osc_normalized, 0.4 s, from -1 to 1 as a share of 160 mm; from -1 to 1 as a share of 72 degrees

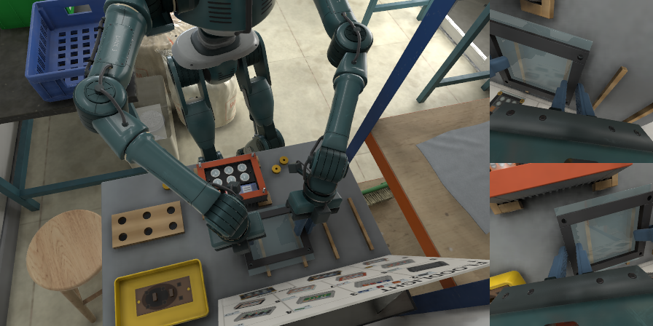R 590 -218 24, 4 18 -98, 20 96 19, 18. L 625 -76 27, 25 -23 -94, 21 96 -18, 18. Base. Camera 759 -321 738, -44 24 -86, 44 90 3

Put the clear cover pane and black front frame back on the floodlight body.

[0.000, -0.001, 0.031, -0.002, 0.002, 0.000, 0.76, -0.002, 0.001, 0.032, 0.000, -0.003, -0.002, 0.77, 0.000, 0.000, 0.000]
